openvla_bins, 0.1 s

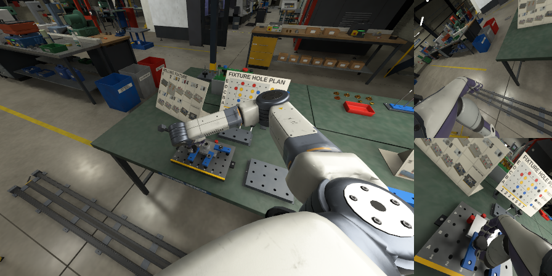R -66 49 695, -1 69 73, 44 -65 62, 27, tips 14 25 124, 23 68 125, 5 67 125, -10 43 56, -22 42 51. L -579 176 220, 0 69 73, 47 64 -61, 96, tips 15 12 123, 21 -106 124, 4 -106 125, -13 -107 122, -28 -104 102. Base. Head -28 47. Camera 1497, 0 -69 -73

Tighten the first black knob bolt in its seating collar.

127 128 128 128 132 130 31 128 128 128 128 128 128 128 128 128 128 128 128 128 128 128 128 128 128 128 128 128 255 128 128 128 128 128 128 128 128 128 128 128 128 128 128 128 128 128 128 128 128
